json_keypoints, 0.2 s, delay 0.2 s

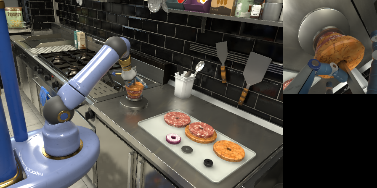R 618 276 122, 35 8 -93, 91 22 36, 124, tips 0 25 105, 82 45 142, -81 44 142. Base. Camera -184 -760 673, 59 69 -41, 78 -63 6
{"arm": {"points": [576.4, 265.6, 234.4, 552.9, 259.9, 96.6, 683.6, 291.5, 148.3], "thumb": [0.0, 24.5, 105.4], "index": [81.7, 45.0, 141.8], "middle": [-80.9, 44.3, 142.1]}, "base": [0.0, 0.0, 0.000]}

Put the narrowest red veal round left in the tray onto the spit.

{"arm": {"points": [574.3, 265.2, 236.1, 550.5, 259.4, 98.2, 681.8, 291.1, 150.1], "thumb": [0.0, 25.9, 111.0], "index": [80.9, 46.1, 141.6], "middle": [-80.0, 45.8, 141.8]}, "base": [0.1, 0.0, 0.000]}
